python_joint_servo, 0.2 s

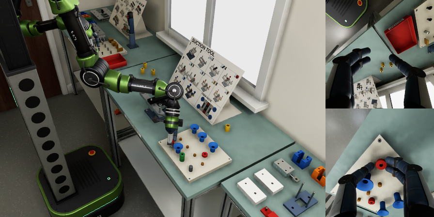R joints 44 6 81 -40 -88 -88, 329 -564 37, 0 0 -100, 70 71 0, 24, tips 0 -21 145, 12 21 146, -12 20 146. L joints -36 -34 137 -46 -83 -97, 319 164 188, 26 -6 -97, 68 72 14, 42, tips 0 30 145, 12 -29 146, -12 -29 146. Torso joints 763. Base. Camera -211 -1302 970, 43 64 -63, 83 -56 -1
right.servo_j([0.776, 0.108, 1.411, -0.698, -1.534, -1.532])
right.gripper.move(0.024)
right.move_thumb(0.000, -0.021, 0.145)
right.move_index(0.012, 0.021, 0.146)
right.move_middle(-0.012, 0.020, 0.146)
left.servo_j([-0.622, -0.598, 2.394, -0.797, -1.448, -1.688])
left.gripper.move(0.042)
left.move_thumb(0.000, 0.030, 0.145)
left.move_index(0.012, -0.029, 0.146)
left.move_middle(-0.012, -0.029, 0.146)
torso.move(0.763)
base.move(0.000, 0.000, 0.000)

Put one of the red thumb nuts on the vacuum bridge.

right.gripper.move(0.015)
right.move_thumb(0.000, -0.016, 0.145)
right.move_index(0.012, 0.016, 0.146)
right.move_middle(-0.012, 0.015, 0.146)
left.move_index(0.012, -0.028, 0.146)
left.move_middle(-0.012, -0.028, 0.146)
